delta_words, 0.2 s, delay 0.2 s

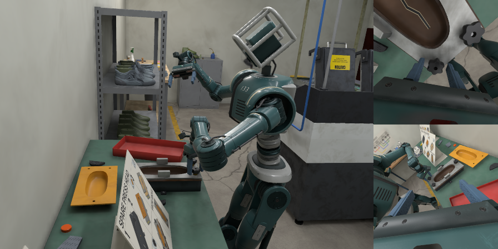R -11 303 1577, -9 51 -85, -93 26 25, 110. L 72 603 1224, 0 100 0, 79 0 61, 54. Base. Camera 697, 2 31 95, 100 -6 0

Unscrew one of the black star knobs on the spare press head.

R right 0 L right 0 close 51
